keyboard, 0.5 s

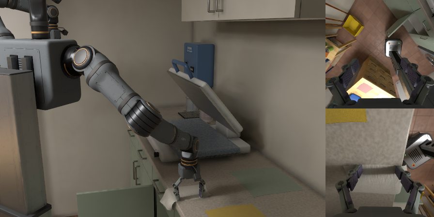R 102 677 1183, 1 100 1, -97 2 -25, 91. L -563 166 1691, 0 100 0, 86 0 -50, 106. Camera 685, 0 25 97, 100 1 0

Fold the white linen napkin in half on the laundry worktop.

R> d18 f1 w5 x2 L> a1
